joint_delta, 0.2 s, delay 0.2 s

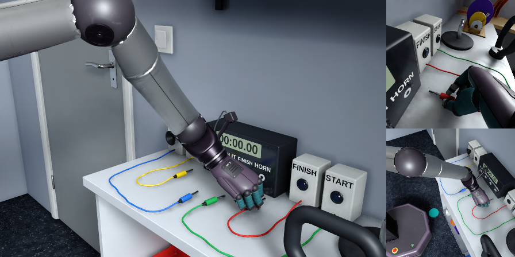R joints 41 79 39 79 58 -51 -23, 662 -238 16, 42 4 -91, 10 -100 0, 3, tips 16 32 125, 16 57 127, 6 44 74, -10 40 66, -22 39 59. Torso joints 769. Camera 72 -801 469, 56 76 -32, 81 -59 0

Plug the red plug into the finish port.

R502492502507505499497497t501515494i502487494m500500495r500500495l501501497
